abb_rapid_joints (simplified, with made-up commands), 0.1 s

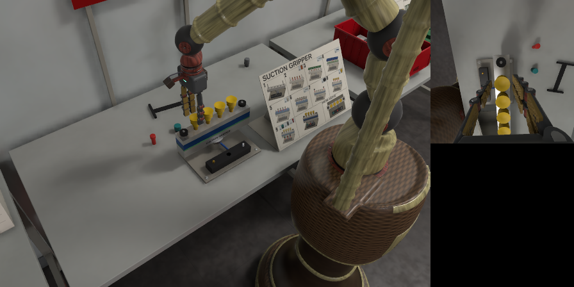R joints -29 7 31 94 -1 48 127, 505 258 214, 1 -1 -100, 99 -13 1, 52. Torso joints 284. Base. Camera -195 831 1018, 50 -48 -72, -70 -72 -1
MoveAbsJ [-28.7,7.1,30.8,93.9,-0.7,47.9,126.7], v10, fine, tool0;
g_MoveTo 51.8;
Set_torso [284.1];
Set_base [0.0,0.0,0.0];

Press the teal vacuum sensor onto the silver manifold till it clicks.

MoveAbsJ [-27.7,7.4,28.8,91.9,-0.7,51.7,124.6], v200, fine, tool0;
Set_base [0.0,-0.2,0.0];
